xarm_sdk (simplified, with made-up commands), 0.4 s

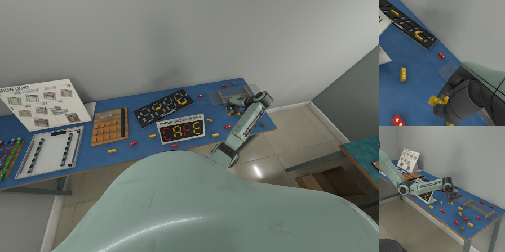R 532 -435 98, 1 0 -100, 97 25 1, 1, tips 20 41 148, 21 70 150, 8 53 81, -13 50 72. Base. Camera 95 -18 799, 50 -14 -86, -26 -96 0
arm.set_servo_cartesian([532.2, -435.4, 97.8, 179.4, 0.0, 104.4])
arm.set_gripper_position(8)
arm.move_thumb(19.5, 41.1, 148.4)
arm.move_index(21.5, 70.0, 150.0)
arm.move_middle(8.5, 52.7, 81.0)
arm.move_ring(-13.4, 49.6, 72.0)
base.move(0.0, 0.0, 0.0)

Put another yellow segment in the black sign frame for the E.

arm.set_servo_cartesian([603.3, -376.6, 101.3, 179.1, 0.0, 104.4])
arm.set_gripper_position(0)
arm.move_thumb(19.9, 46.1, 146.9)
arm.move_index(21.8, 65.5, 148.5)
arm.move_middle(8.4, 52.6, 81.6)
arm.move_ring(-13.4, 49.2, 72.5)
